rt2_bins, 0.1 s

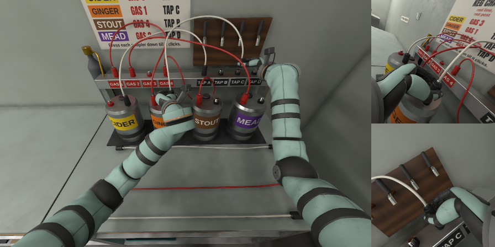R 805 -251 303, 62 75 -21, 77 -64 -2, 17, tips 13 26 104, 17 55 105, 3 55 105. L 667 39 245, 91 -30 -29, -31 -95 2, 16, tips 13 -25 104, 18 -53 105, 3 -55 105. Base. Head 0 32. Camera 215 -20 535, 71 1 -71, 0 -100 -2

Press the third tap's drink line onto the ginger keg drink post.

0 128 128 128 128 128 128 247 128 128 128 128 128 128 128 128 128 128 128 127 130 128 128 251 128 128 128 128 128 128 128 128 128 128 128 128 128 128
